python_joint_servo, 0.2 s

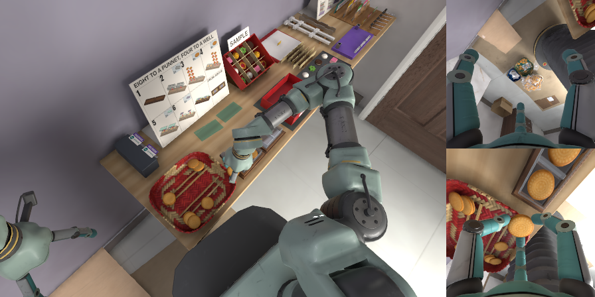R joints 98 50 -117 134 -131 84 53, 379 -216 72, 11 1 -99, -98 -18 -11, 41, tips 0 -29 146, 25 14 146, -25 14 147. L joints 119 62 -96 121 -111 125 -73, 379 303 294, 0 0 -100, 0 -100 0, 142, tips 0 82 147, 71 -41 147, -71 -41 147. Torso joints 308. Base. Camera 109 100 873, 38 -37 -85, -63 -77 5
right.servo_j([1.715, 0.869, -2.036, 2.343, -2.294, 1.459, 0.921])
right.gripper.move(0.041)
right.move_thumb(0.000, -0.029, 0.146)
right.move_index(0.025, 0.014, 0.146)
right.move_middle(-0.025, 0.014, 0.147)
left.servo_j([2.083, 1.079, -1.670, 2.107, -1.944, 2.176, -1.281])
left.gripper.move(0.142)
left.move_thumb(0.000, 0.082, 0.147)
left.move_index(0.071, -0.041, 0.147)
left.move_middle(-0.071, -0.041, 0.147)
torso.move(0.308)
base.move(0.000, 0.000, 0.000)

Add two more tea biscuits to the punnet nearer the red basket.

right.servo_j([1.749, 0.989, -2.067, 2.279, -2.228, 1.430, 0.735])
right.gripper.move(0.027)
right.move_thumb(0.000, -0.024, 0.145)
right.move_index(0.019, 0.011, 0.144)
right.move_middle(-0.018, 0.011, 0.144)
